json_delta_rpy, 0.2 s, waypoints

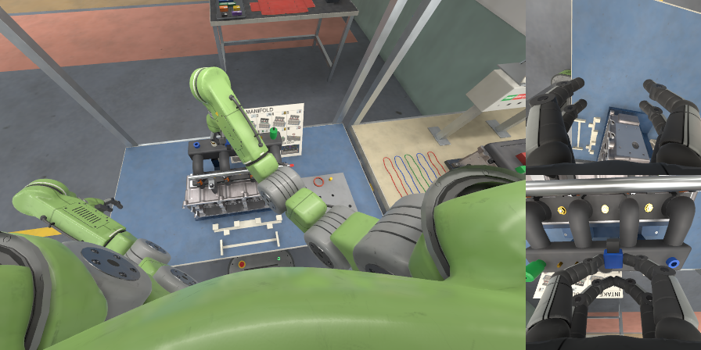R 543 58 383, 16 -1 -99, 0 100 -1, 19, tips 18 -17 146, 18 18 145, -18 5 143, -18 -5 143. L 335 518 237, 0 0 -100, 98 18 0, 84, tips 18 50 146, 18 -50 147, -18 -50 147, -18 50 147. Base. Camera 96 -7 936, 45 -7 -89, -14 -99 0

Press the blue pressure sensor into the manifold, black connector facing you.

{"right": {"position": {"x": 24.3, "y": 61.0, "z": 3.0}, "rotation": {"roll": 0.6, "pitch": -0.6, "yaw": 0.1}, "grip": 0.03, "thumb": {"thumb_x": 0.0, "thumb_y": 26.4, "thumb_z": -13.7}, "index": {"index_x": 0.0, "index_y": -37.9, "index_z": -20.8}, "middle": {"middle_x": 0.0, "middle_y": -27.7, "middle_z": -18.1}, "ring": {"ring_x": 0.0, "ring_y": 27.7, "ring_z": -18.1}}, "left": {"position": {"x": 0.0, "y": -0.1, "z": 0.0}, "rotation": {"roll": -0.1, "pitch": 0.0, "yaw": 0.0}, "grip": 0.67, "thumb": {"thumb_x": 0.0, "thumb_y": -0.2, "thumb_z": 0.0}, "index": {"index_x": 0.0, "index_y": -0.3, "index_z": 0.0}, "middle": {"middle_x": 0.0, "middle_y": -0.3, "middle_z": 0.0}, "ring": {"ring_x": 0.0, "ring_y": 0.1, "ring_z": 0.0}}, "base": {"forward": 0.0, "left": -0.1, "turn_left": 0.0}}
